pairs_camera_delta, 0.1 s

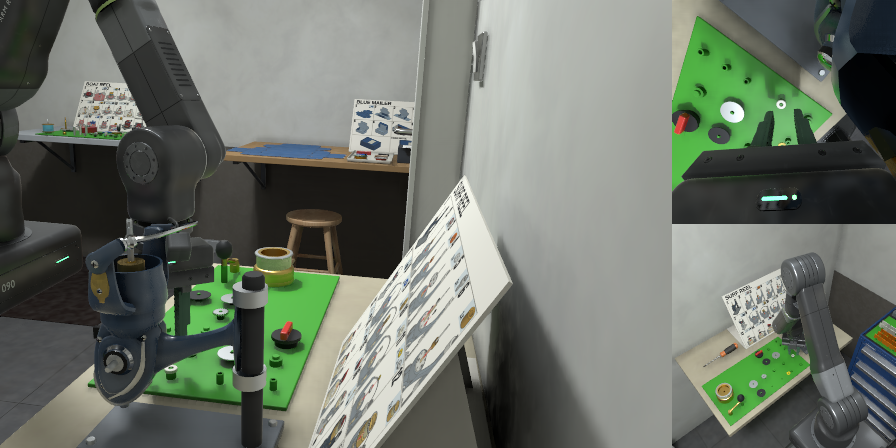R -212 143 702, -5 97 24, -84 9 -53, 28. Base. Camera 373, 5 -97 -25

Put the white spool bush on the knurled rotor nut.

position x=+1 y=+4 z=+2 | base forward=+0 left=+0 turn_left=+0.0
